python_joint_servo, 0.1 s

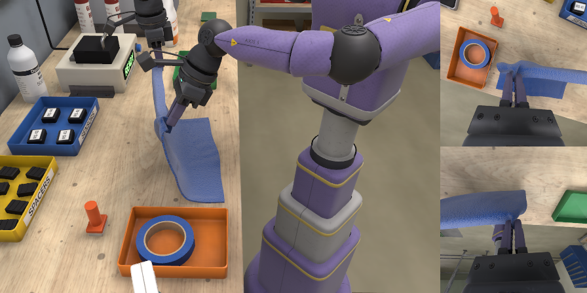R joints -25 115 6 99 113 -68 43, 295 -356 209, -7 4 -100, -53 -85 0, 4. L joints 89 -7 -93 69 65 -66 51, 418 -151 208, 42 -26 -87, -52 -85 0, 4. Torso joints 513. Camera 754 334 631, -53 -55 -65, -72 69 0
right.servo_j([-0.445, 2.010, 0.102, 1.736, 1.972, -1.183, 0.749])
right.gripper.move(0.004)
left.servo_j([1.547, -0.124, -1.632, 1.212, 1.139, -1.149, 0.888])
left.gripper.move(0.004)
torso.move(0.513)

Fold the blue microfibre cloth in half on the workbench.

right.servo_j([-0.690, 2.045, 0.207, 1.610, 1.967, -1.043, 0.702])
right.gripper.move(0.000)
left.servo_j([1.447, -0.170, -1.691, 1.090, 0.979, -0.977, 0.915])
left.gripper.move(0.000)
